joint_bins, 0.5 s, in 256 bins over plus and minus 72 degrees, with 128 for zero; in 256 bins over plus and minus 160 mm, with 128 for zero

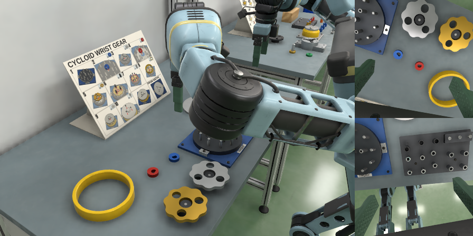R joints 131 49 -89 122 -70 97 -106, 385 -200 268, 0 0 -100, 0 -100 0, 110. L joints 130 38 -92 98 -73 98 -119, 488 181 276, 0 0 -100, 0 100 0, 110. Torso joints 455. Base. Camera 192 862 688, 36 -76 -54, -90 -43 0

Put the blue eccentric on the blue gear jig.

128 128 128 128 128 128 128 255 128 128 128 128 128 128 128 255 128 184 141 115
